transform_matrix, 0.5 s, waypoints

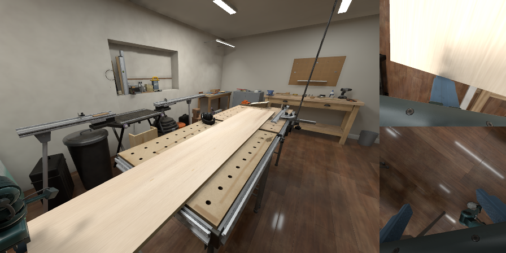R 280 -441 189, 20 -19 -96, -92 -36 -12, 110. L 273 523 6, 2 18 -98, -46 -87 -17, 0. Base. Head 11 20. Camera 117 20 458, 92 18 -34, 19 -98 0
right matrix: 0.324 -0.924 0.202 0.280 -0.912 -0.362 -0.194 -0.441 0.253 -0.122 -0.960 0.189; gripper: 0.110
left matrix: 0.888 -0.459 0.015 0.273 -0.453 -0.872 0.182 0.523 -0.070 -0.169 -0.983 0.006; gripper: 0.000
base: 0.000 0.000 0.000
head: 0.194 0.355

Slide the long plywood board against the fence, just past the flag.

right matrix: 0.325 -0.925 0.196 0.283 -0.913 -0.361 -0.191 -0.443 0.248 -0.117 -0.962 0.187
left matrix: 0.884 -0.467 0.042 0.294 -0.466 -0.869 0.167 0.509 -0.042 -0.167 -0.985 0.008
